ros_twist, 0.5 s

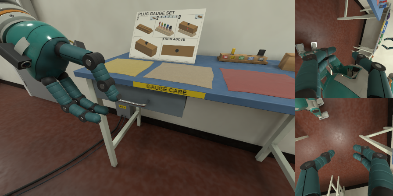R 279 -460 1005, 2 0 -100, 96 -28 2, 46, tips 0 -32 145, 12 31 147, -12 31 146. L 315 154 929, 2 -77 -64, 4 -64 77, 40, tips 0 29 146, 12 -28 147, -12 -28 147. Base. Head 20 31. Camera 192 31 1036, 80 29 -52, 34 -94 0

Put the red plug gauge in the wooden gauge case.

right_twist: {linear: {x: 0.000, y: 0.000, z: 0.000}, angular: {x: 0.00, y: 0.00, z: 0.00}}
right_gripper: {position: 0.047}
right_thumb: {thumb_x: 0.000, thumb_y: 0.000, thumb_z: 0.000}
right_index: {index_x: 0.000, index_y: 0.000, index_z: 0.000}
right_middle: {middle_x: 0.000, middle_y: 0.000, middle_z: 0.000}
left_twist: {linear: {x: 0.158, y: -0.061, z: 0.081}, angular: {x: -0.87, y: -0.05, z: 0.79}}
left_gripper: {position: 0.040}
left_thumb: {thumb_x: 0.000, thumb_y: 0.000, thumb_z: 0.000}
left_index: {index_x: 0.000, index_y: 0.000, index_z: 0.000}
left_middle: {middle_x: 0.000, middle_y: 0.000, middle_z: 0.000}
cmd_vel: {linear: {x: 0.000, y: 0.000}, angular: {z: 0.000}}
head: {pan: 0.00, tilt: 0.00}
